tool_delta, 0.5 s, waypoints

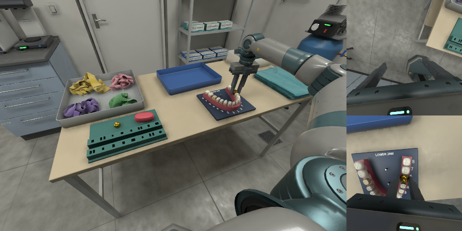R 358 457 676, 0 100 0, 99 0 12, 31. L -552 253 65, 0 100 0, 68 0 73, 128. Base. Head -28 44. Camera 517, 0 69 72, 100 0 0

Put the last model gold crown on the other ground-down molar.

R500499489500500500502 L500500500500500500500 B500500500 E500500
